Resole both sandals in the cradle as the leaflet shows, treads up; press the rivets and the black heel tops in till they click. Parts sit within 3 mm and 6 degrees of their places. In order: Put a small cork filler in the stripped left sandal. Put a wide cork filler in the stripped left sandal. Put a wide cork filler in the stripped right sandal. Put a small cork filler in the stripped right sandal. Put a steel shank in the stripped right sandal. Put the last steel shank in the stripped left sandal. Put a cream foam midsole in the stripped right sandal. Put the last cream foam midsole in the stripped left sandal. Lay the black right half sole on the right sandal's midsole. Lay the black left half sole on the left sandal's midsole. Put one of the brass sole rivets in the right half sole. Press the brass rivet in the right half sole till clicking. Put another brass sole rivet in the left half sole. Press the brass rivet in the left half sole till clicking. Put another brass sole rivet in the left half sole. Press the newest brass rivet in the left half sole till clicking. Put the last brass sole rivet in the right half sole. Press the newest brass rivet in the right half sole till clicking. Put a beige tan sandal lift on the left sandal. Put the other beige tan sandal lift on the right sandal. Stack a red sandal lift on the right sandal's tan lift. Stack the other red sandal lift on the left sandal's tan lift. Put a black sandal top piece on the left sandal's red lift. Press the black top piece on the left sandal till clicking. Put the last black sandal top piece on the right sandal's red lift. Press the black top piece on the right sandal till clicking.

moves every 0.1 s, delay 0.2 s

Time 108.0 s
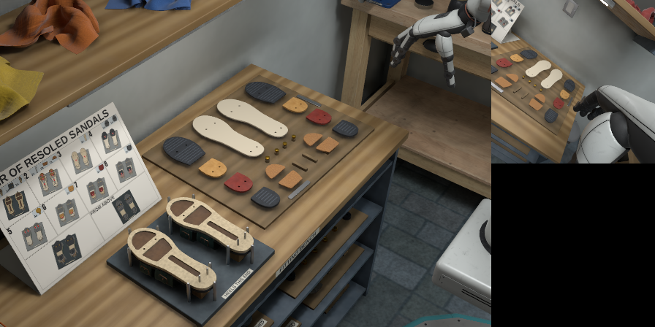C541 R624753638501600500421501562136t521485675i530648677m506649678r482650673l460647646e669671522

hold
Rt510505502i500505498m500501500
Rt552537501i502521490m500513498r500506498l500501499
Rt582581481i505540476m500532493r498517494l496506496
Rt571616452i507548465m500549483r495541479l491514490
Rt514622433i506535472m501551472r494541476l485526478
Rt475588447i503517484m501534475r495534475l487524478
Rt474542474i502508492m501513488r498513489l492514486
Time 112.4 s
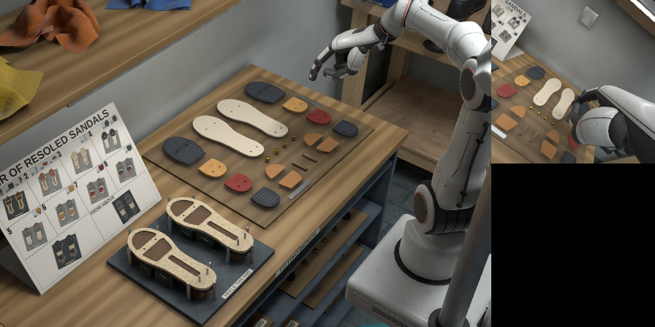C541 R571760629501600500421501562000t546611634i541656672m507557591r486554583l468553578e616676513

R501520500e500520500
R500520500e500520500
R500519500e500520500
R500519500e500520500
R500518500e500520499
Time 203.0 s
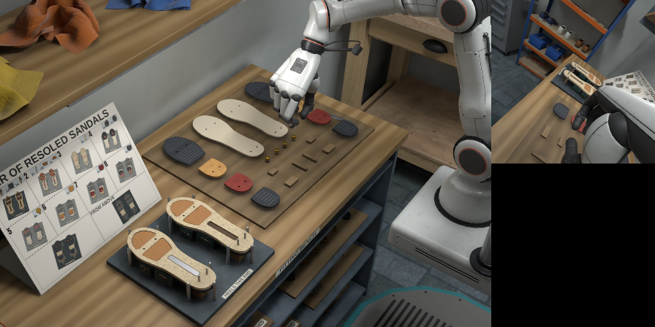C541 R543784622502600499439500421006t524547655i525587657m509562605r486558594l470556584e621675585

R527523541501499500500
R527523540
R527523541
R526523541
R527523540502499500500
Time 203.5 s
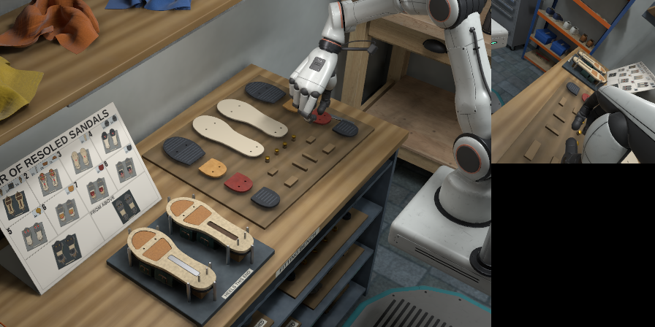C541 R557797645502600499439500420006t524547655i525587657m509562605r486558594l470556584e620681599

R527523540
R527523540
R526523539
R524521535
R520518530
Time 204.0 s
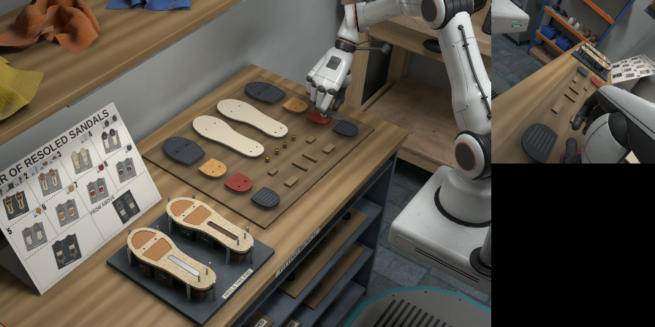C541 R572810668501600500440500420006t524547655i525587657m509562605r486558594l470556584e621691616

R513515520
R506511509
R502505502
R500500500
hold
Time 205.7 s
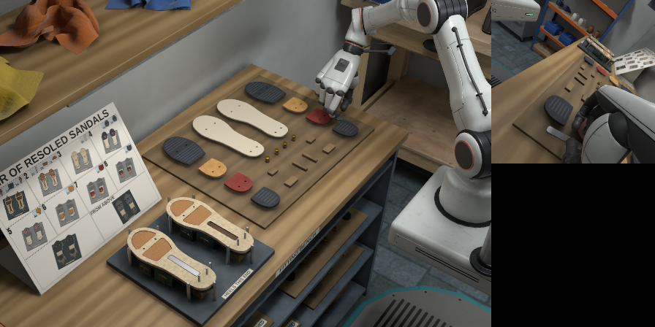C541 R579820679502600501440501420006t524547655i525587657m509562605r486558594l470556584e623701626

R501504499
hold
hold
hold
Rt500504500i500497500
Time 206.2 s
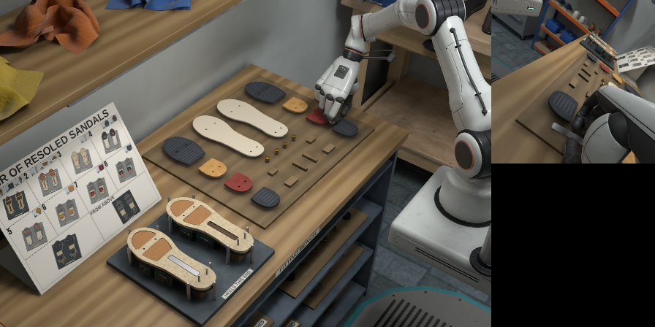C541 R579825679502600501440502420006t524547655i525587657m509562605r486558594l470556584e622703627

Rt500506500i500495500
Ri500495500
Rt500504500i501495500
Rt500503500i501495500
Rt500498499i500499499
Rt500501498i500497498m500500499r500500499
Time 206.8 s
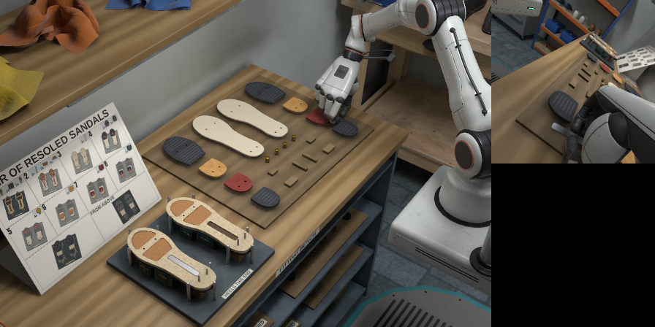C541 R579825679502600501440502420000t524552655i526582657m509562605r486558594l470556584e622703627

Rt501504496i501495496m500500496r500500496l500500496
R501499500t501507497i501493497m500499495l501500496
R502498501m500500495r500500496
R502496502t501508497m500500495r500500496l501501496
R502493501m500500496r500500496
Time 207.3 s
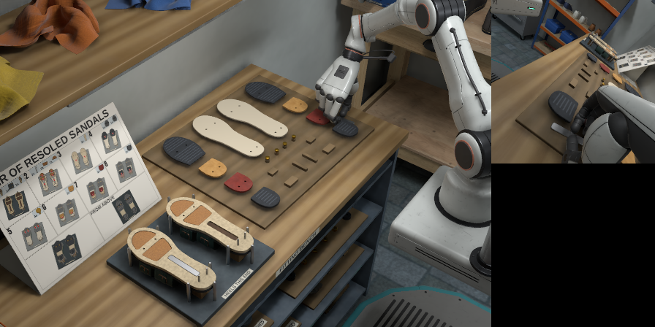C541 R580825679502600501440502420000t524551654i526581656m509561602r486557590l470556581e622703627

R501490500m500500496r500501496l501501497
R500489499m500500496r499501496l500501497
R500489499m500500496r499501496l500501497
R501490499m500500496r499501496l500501497
R501491499
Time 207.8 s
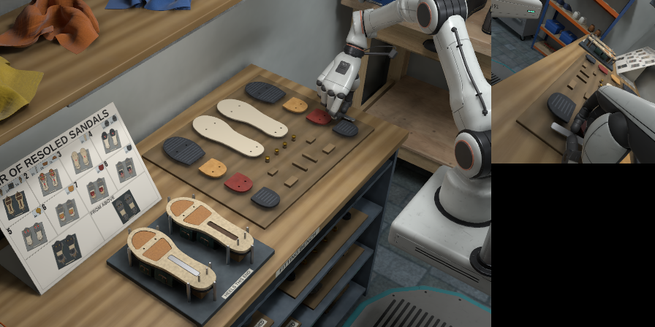C541 R580821680501600501440502420000t525551655i526581657m509562595r486558585l470557576e623701626

R500494499m500501498r500502498l500501498
Rm500502498r500502498
hold
hold
R494492489
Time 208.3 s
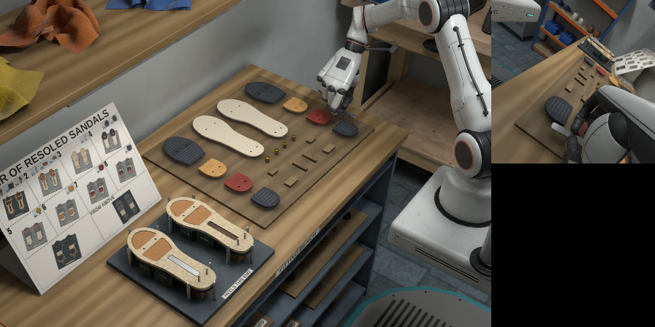C541 R580818680502600501440502420000t525551655i526581657m509563590r486560580l469559573e623700625

R486485478
R479485467500501500500
R474490459
R471492455
R472493456500501500500
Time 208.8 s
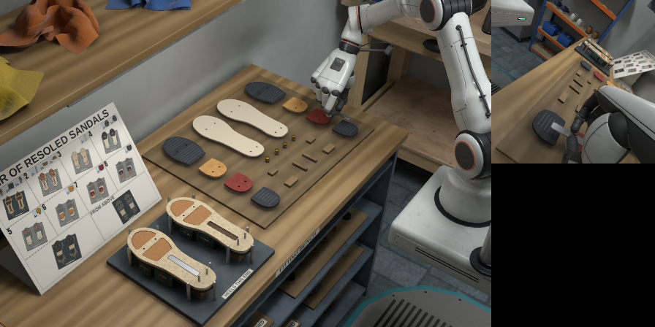C541 R573813669502600501439502420000t525551655i526581657m509563589r486560580l469559572e622694619

R472493456
R472493456499501501500
R472493455
R472494456499501501500
R472494456
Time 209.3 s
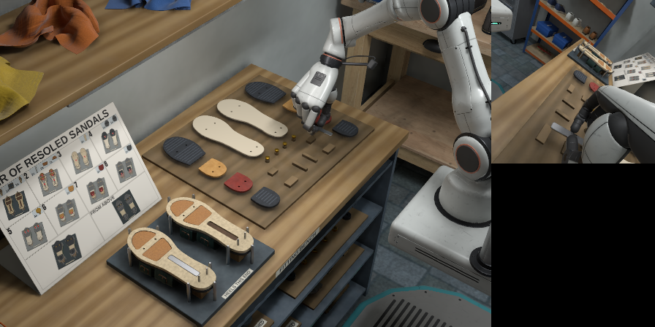C541 R557810645502600502438503421000t525551655i526581657m509563589r486560580l469559572e618685605

R472494455500501502500
R473493456500502502500
R472493456
R472493456499501501500
R472493456
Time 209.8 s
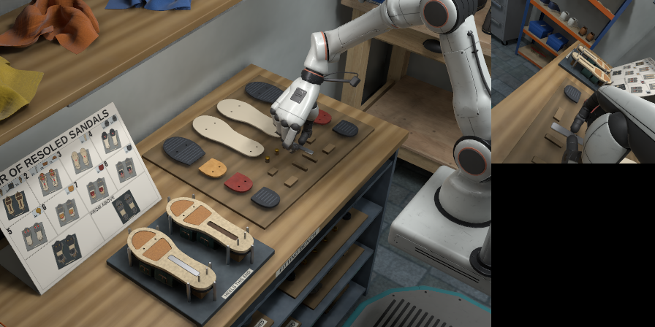C541 R541807621502600502436503423000t525551655i526581657m509563589r486560580l469559572e615680593

R472494456499501501500
R472494456
R472493456
R472493456499501502500
R471493456499502502500
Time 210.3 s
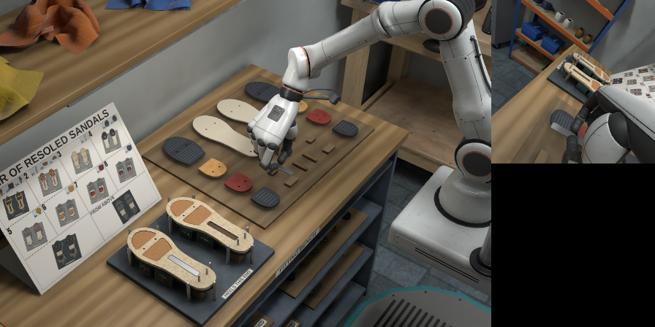C541 R525804597503600502435503424000t525551655i526581657m509563589r486560580l469559572e611678583

R472493457
R472493456500501501500
R472494456
R472493456499501502500
R472494457i502492496r500501499
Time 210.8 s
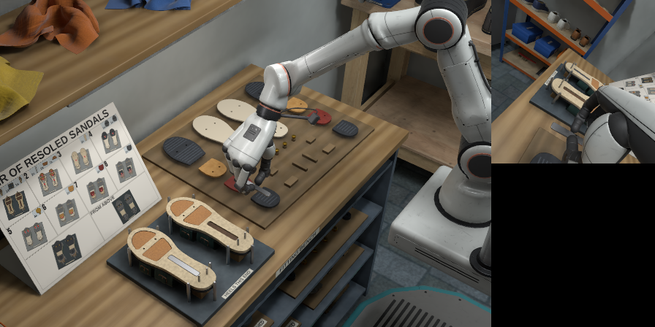C541 R509801573503600502434503425000t525552655i526581657m509563589r486560580l469559572e606678574

R472496456499501501500
R472499457
R477508464499501502500
R484515475
R491517487
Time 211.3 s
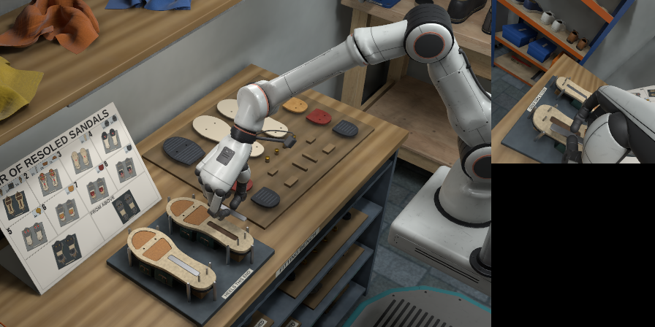C541 R493801549503600502433503426000t525551655i526581657m509563589r486561579l469559572e598682567

R497513496
R500507500
R501501501
hold
R501499501
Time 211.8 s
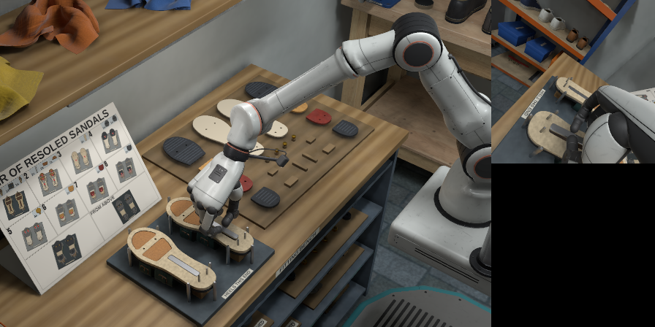C541 R489808544501600501432502427000t525551655i526581657m509564589r486561579l469559572e592686565

hold
hold
R502499501
R502499502
hold
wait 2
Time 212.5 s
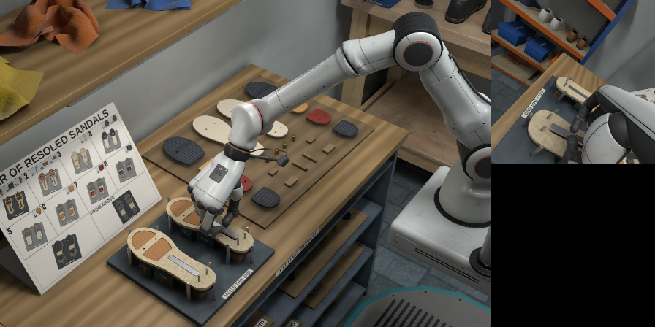C541 R490808544501600501432501427000t525551655i526581657m509564589r486561579l469559572e592686565

R501502501499502498500
R500505502498504497500
R500504502
R501501501499501500500
R502499500
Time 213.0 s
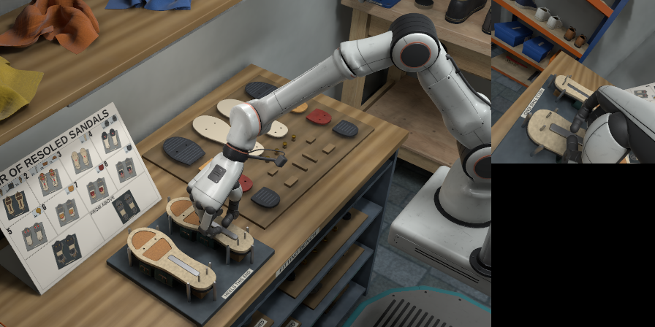C541 R489810545504600499430502429000t525551655i526581657m509564589r486561579l469559572e591687565

hold
hold
hold
Rt501504499i500496498
Rt500500499i500499500
Rt500499500i500501500
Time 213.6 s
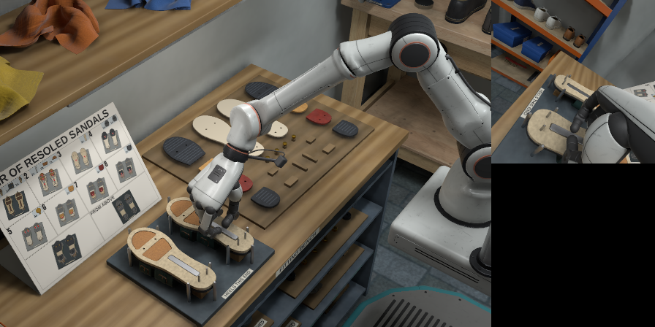C541 R489810545504600498429501429000t525551655i526580657m509564589r486561579l469559572e591687565

Rt500498500i500502500
Rt500497500i500503500
Rt500498500i500503500
hold
hold
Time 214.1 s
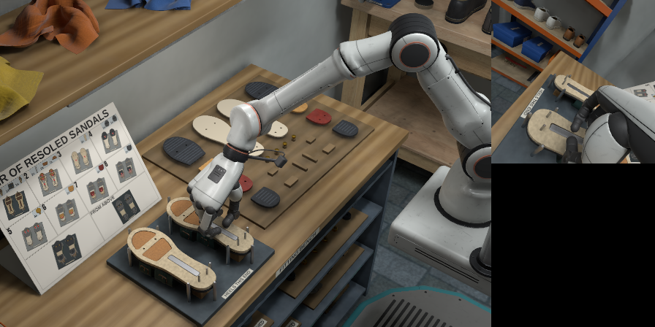C541 R489810545504600498429501429003t524549655i526582657m509564589r486561579l469559572e591687565

R501494500
R501486500
R501479505i499501500m500499506r500498505l501498504
R502477513m500498510l500498504
R502480517m499499512r500496506l501498508
R502489516m499500509r500498507l501498506
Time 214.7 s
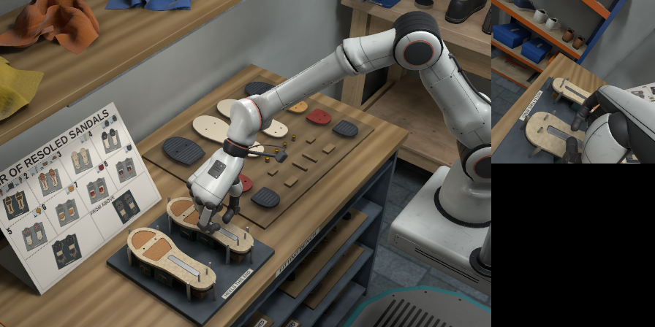C541 R489805545503600498429501429004t524548655i526584657m510563590r486560580l469559573e593685566

R501496511m499500506r500499506l500500505
R501498505m500500503r500500506l500500502
Rm500500502r500500503l500500503
Rr500500503
R501499500
